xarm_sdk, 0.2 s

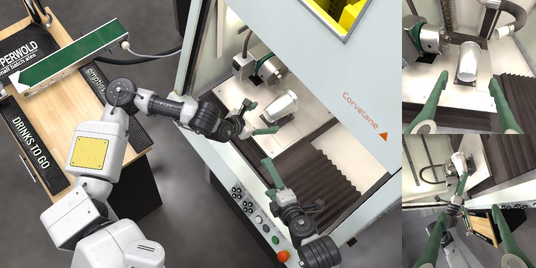R 580 59 430, 27 82 -51, -15 -49 -86, 114. L 747 272 309, 82 -1 -58, -1 -100 1, 105. Camera 153 -231 1776, 23 36 -90, 81 -58 -2
right.set_servo_cartesian([579.9, 59.4, 429.7, -120.7, -0.2, -17.9])
right.set_gripper_position(781)
left.set_servo_cartesian([747.0, 272.0, 309.3, 178.9, -54.7, 0.4])
left.set_gripper_position(721)

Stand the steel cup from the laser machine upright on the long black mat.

right.set_servo_cartesian([580.5, 59.5, 429.3, -120.7, -0.2, -17.8])
left.set_servo_cartesian([774.4, 275.7, 288.2, 178.9, -54.9, 0.5])
